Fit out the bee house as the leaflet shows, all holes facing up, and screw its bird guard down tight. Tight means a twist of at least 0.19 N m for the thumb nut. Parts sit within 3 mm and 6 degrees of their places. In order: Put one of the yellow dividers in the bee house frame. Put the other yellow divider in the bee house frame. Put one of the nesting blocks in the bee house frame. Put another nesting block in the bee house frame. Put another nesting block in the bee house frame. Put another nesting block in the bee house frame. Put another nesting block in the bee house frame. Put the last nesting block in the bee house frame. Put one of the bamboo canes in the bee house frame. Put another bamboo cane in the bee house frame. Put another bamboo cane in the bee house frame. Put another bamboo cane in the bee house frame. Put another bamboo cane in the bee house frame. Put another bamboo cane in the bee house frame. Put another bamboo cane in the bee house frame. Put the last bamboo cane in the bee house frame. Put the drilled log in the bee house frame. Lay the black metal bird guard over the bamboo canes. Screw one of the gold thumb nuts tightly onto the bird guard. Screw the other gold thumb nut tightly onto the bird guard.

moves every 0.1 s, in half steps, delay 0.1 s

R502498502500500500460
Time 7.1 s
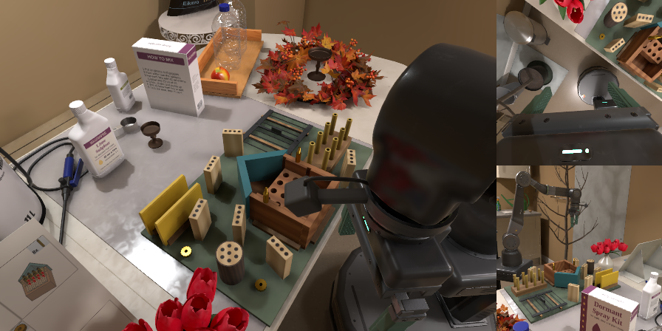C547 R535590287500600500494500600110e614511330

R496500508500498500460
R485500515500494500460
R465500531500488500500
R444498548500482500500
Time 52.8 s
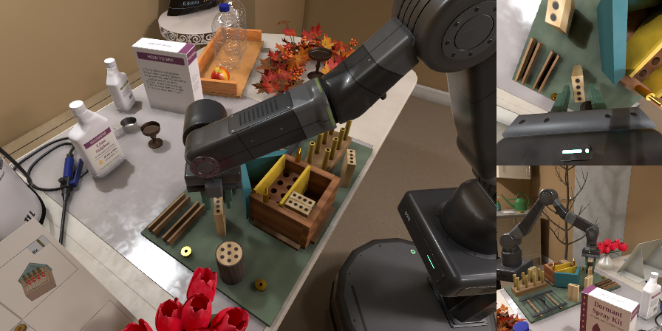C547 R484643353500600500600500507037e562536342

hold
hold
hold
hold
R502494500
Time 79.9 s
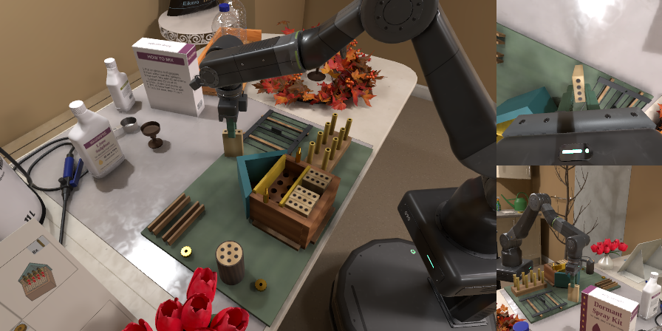C547 R490643416500600500509500600021e560542374

R502474500
R502454498
R502436498
R502430498
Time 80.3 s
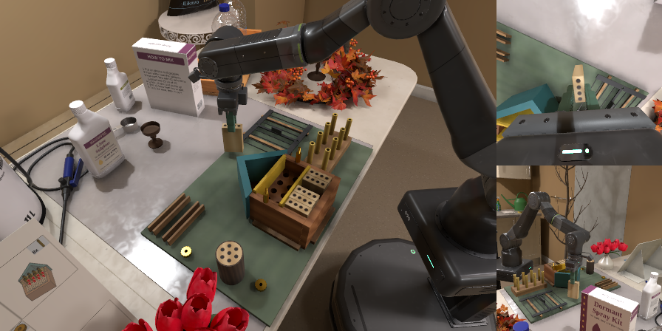C547 R490634416500600500509500600021e563539373

R502438498
R502462498
R502486498
hold
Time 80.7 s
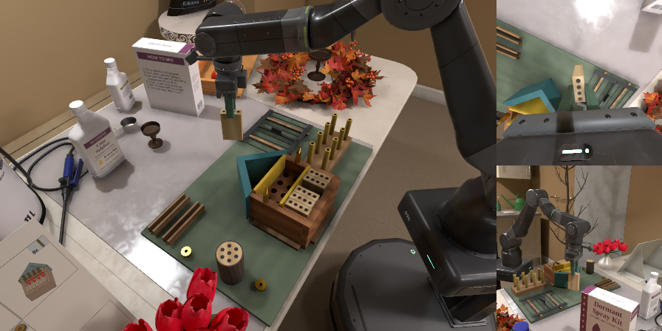C547 R490626416500600500509500600021e565536372

hold
R508466490500502500500
R519436479500506500500
R544432452500512500500
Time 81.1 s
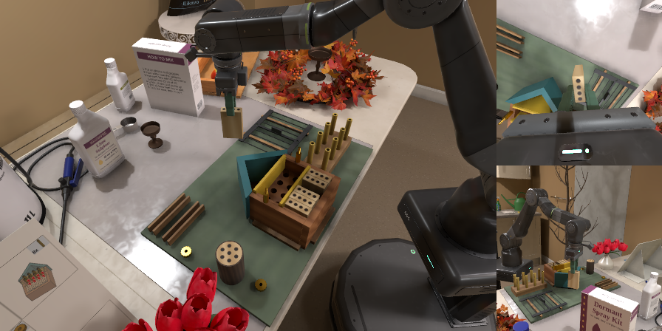C547 R491619414500600500511500599021e568533370

R569450424500520500500
R581468409500524500500
R585484407500526500500
R587498407500526498500
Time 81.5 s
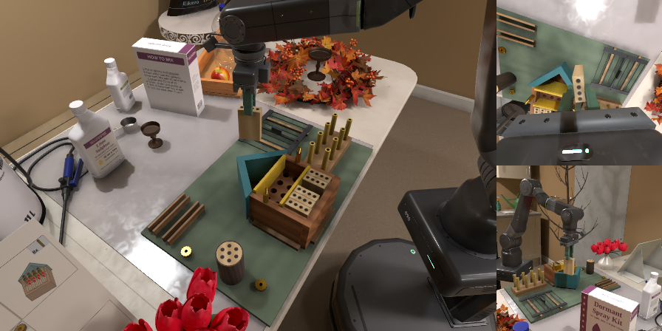C547 R505612399499600500525500597021e581523362

R589502405500526498500
R587502405498526500500
R587500407498526500500
R581498415498524500500
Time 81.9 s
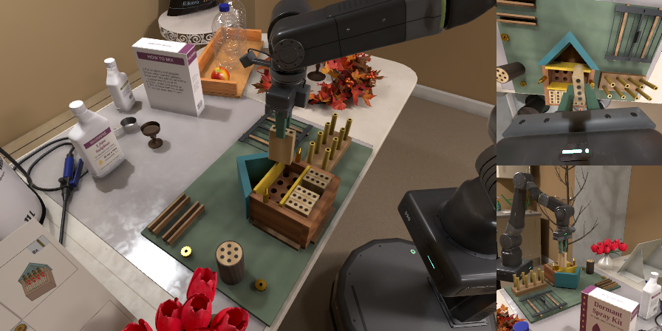C547 R523613378500600500544500590021e599513352

R571498424500520500500
R552500444500516498500
R531502465498510498500
R515508485
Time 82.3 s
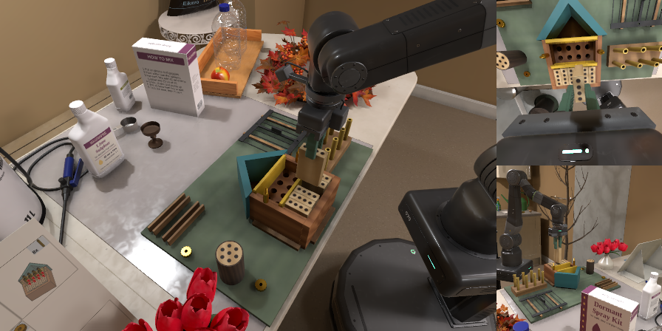C547 R536613363500600501556499583021e615509347

R504514494
R500512498
hold
hold
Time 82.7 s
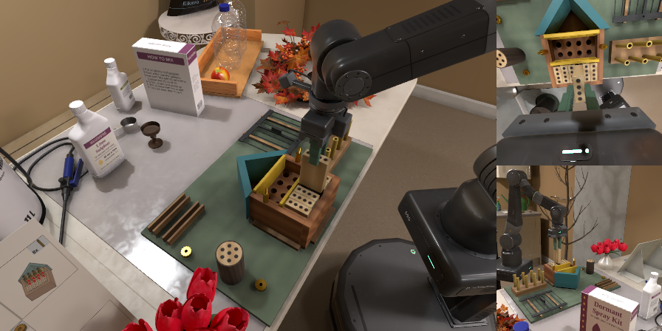C547 R537615362500600500557500582021e615509346

hold
hold
hold
R500500502
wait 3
R502506500500502500500
R502514498
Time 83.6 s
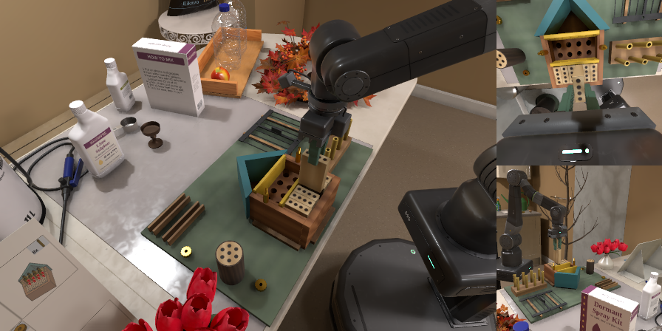C547 R537615362500600500557500582021e615509347

R502518498
R502520500
R502528500
R502540500
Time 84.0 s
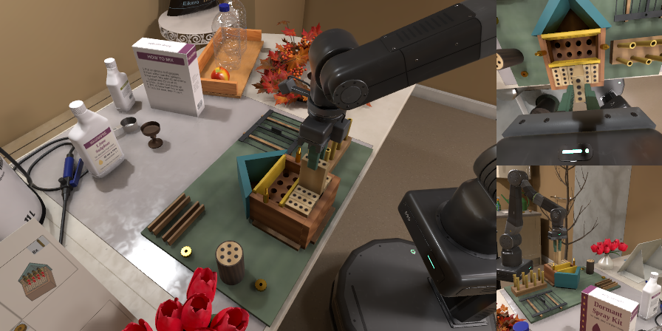C547 R537619362500600500558500582021e613510346

R500552500
R500560500
R500556500
R500546500
